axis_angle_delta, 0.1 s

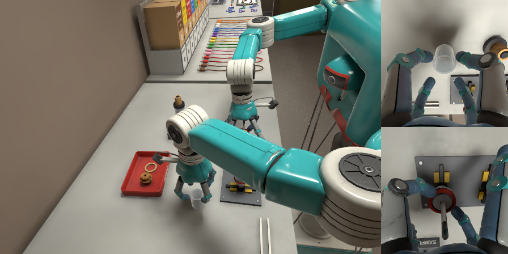R 395 109 60, -8 6 -99, 73 68 -2, 33, tips 0 -24 111, 87 0 116, 0 23 111, -87 0 116. L 518 340 63, 0 0 -100, 66 -75 0, 47, tips 0 31 123, 30 0 123, 0 -30 123, -32 0 124. Base. Camera 425 689 564, 19 -76 -63, -98 -16 -10

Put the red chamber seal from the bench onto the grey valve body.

right position: 0.0 -0.1 -0.3; gripper: 1.9; thumb: 0.0 0.4 -0.2; index: 0.0 0.0 0.0; middle: 0.0 -0.6 -0.3; ring: 0.0 0.0 0.0
left position: 0.0 0.0 0.0; gripper: 4.8; thumb: 0.0 0.0 0.0; index: 0.0 0.0 0.0; middle: 0.0 0.1 0.0; ring: 0.0 0.0 0.0
base: 0.0 0.0 0.0
